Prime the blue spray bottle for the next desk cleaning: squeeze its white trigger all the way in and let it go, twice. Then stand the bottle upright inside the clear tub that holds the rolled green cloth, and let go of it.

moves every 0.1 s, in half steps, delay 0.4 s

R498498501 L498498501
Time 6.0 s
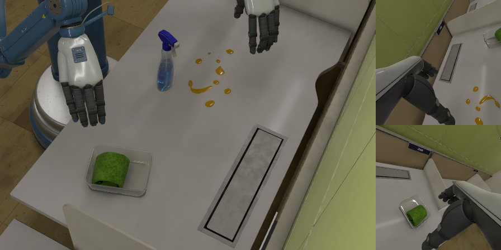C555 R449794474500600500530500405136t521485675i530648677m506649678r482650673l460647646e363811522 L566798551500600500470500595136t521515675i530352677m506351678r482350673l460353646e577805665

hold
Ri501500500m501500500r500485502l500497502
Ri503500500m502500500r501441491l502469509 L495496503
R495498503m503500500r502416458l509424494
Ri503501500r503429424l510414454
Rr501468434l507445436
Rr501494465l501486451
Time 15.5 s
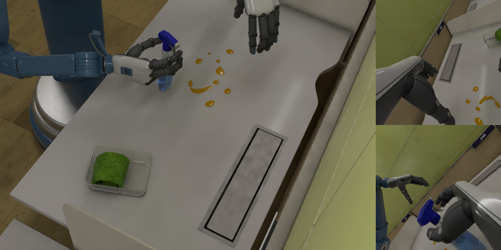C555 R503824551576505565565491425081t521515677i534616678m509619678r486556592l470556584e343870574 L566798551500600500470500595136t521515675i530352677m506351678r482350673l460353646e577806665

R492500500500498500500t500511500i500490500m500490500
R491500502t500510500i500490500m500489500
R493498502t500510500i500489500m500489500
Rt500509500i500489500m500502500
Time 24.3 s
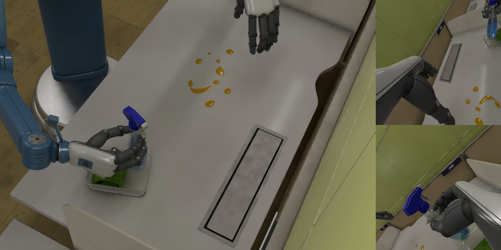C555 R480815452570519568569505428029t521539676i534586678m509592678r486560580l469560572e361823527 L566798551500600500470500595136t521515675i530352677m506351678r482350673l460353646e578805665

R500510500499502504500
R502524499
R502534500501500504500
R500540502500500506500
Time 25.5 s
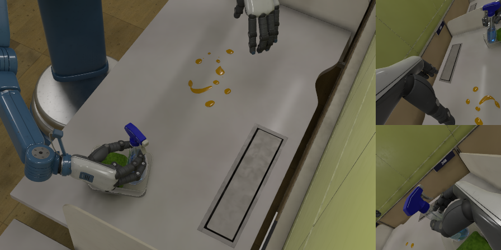C555 R480832451570523567568508427029t521539676i534586677m509592678r486560580l469560572e363825529 L566798551500600500470500595136t521515675i530352677m506351678r482350673l460353646e578805665

hold
R495502503
hold
hold
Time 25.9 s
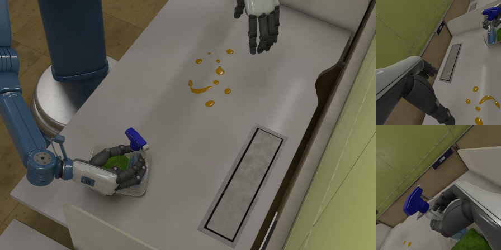C555 R480836451570523567568508427029t521539676i534586677m509592678r486560580l469560572e363825529 L566798551500600500470500595136t521515675i530352677m506351678r482350673l460353646e577805665

R498504501t502525493i498490497m499487496r500501499
Rt500509498i499496499m500496499r500501500
Rt499500500i500501500m500501500r500499500
Rt500499500r500499500
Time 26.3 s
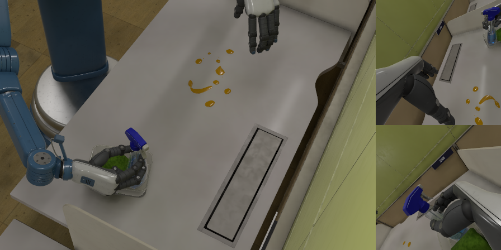C555 R480836451570523567568508427029t522539676i534586677m509592678r486560580l469560572e364825529 L566798551500600500470500595136t521515675i530352677m506351678r482350673l460353646e577805665

R495504503i500501500m500501500
Rt499500500
Rt499498500i500503500m500503500
Rt498495499i500509499m500506499r500499502l501498503
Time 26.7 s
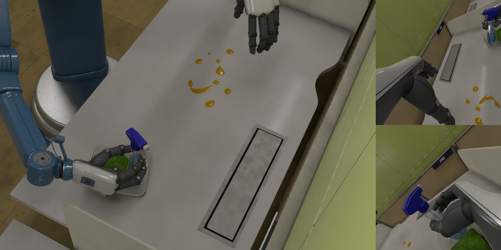C555 R480837451570523567567508427033t522537677i534588678m509594678r486560580l469560572e364825529 L566798551500600500470500595136t521515675i530352677m506351678r482350673l460353646e577805665

Rt498491499i500515499m499511499r500499505l500498505
R494496500t499490500i500515500m499511500r500499505l501497508
R484494492t500490500i500512501m500510500r500499509l501498507
R468492482t501490500i500510501m500509500r500499507l500500504
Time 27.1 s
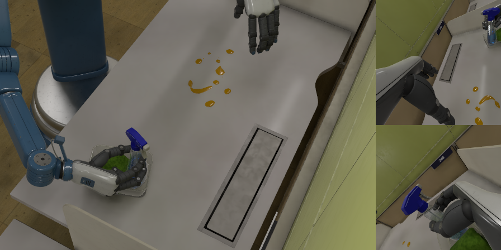C555 R480838451570523567567508427039t522534677i534592678m509597678r486559580l469559573e364825529 L566798551500600500470500595136t521515675i530352677m506351678r482350673l460353646e577805665

R451484473t501490500i500510500m500510500r500499506l500500502
R437474470t500489500i500511500m500510500l500500502
R426456482t500489500i500511500m500511500r500500503
R422444499t500493500m500507500l501500502
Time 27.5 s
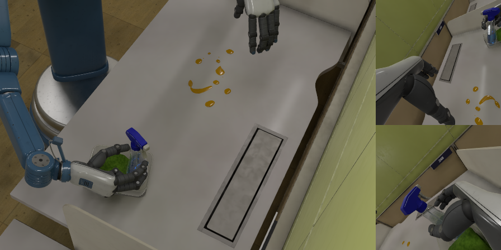C555 R476837448570523567567508427070t521521676i534611678m509613678r486557591l469556581e363824528 L566798551500600500470500595136t521515675i530352677m506351678r482350673l460353646e577805665

R424436516m500503500
R431430522l501499501e438504499
R441436522e447498497
R450444520
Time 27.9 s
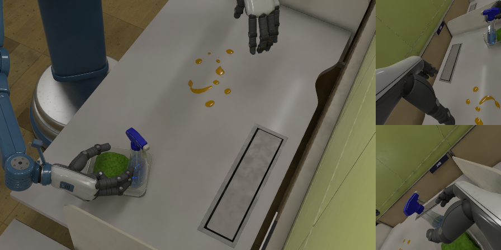C555 R463830444571524567567508426093t521509676i534622678m509624678r486557594l469556583e354823527 L566798551500600500470500595136t521515675i530352677m506351678r482350673l460353646e577805665

R461456517
R472466514
R483480510
hold
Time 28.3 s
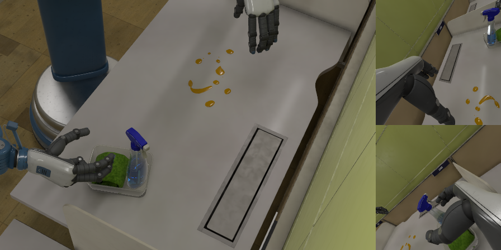C555 R450816449571524566567508426094t521508676i534623678m509624678r486557594l470555584e339825528 L566798551500600500470500595136t521515675i530352677m506351678r482350673l460353646e577806665

hold
hold
hold
hold
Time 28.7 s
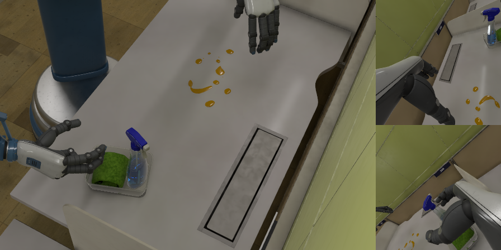C555 R446812451570524567567508426094t521508676i534623678m509624678r486557594l470555584e336826529 L566798551500600500470500595136t521515675i530352677m506351678r482350673l460353646e577806665

hold
hold
R498498501
hold
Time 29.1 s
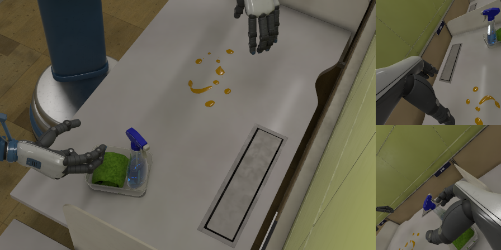C555 R446812450570523567567508427094t521508676i534623678m509624678r486557594l470555584e336825528 L566798551500600500470500595136t521515675i530352677m506351678r482350673l460353646e577806665

hold
hold
hold
hold
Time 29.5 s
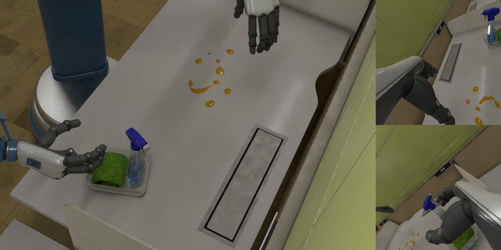C555 R447812450570523567567508427094t521508676i534623678m509624678r486557594l470555584e336825528 L566798551500600500470500595136t521515675i530352677m506351678r482350673l460353646e577806665

hold
hold
hold
hold
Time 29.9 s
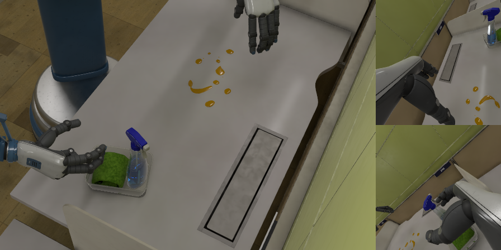C555 R447812450570523567567508427094t521508676i534623678m509624678r486557594l470555584e336825528 L566798551500600500470500595136t521515675i530352677m506351678r482350673l460353646e578806665

hold
hold
hold
hold
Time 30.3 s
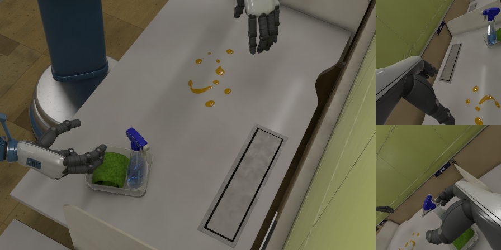C555 R447812450570523567567508427094t521508676i534623678m509624678r486557594l470555584e336825528 L566798551500600500470500595136t521515675i530352677m506351678r482350673l460353646e578806665

done
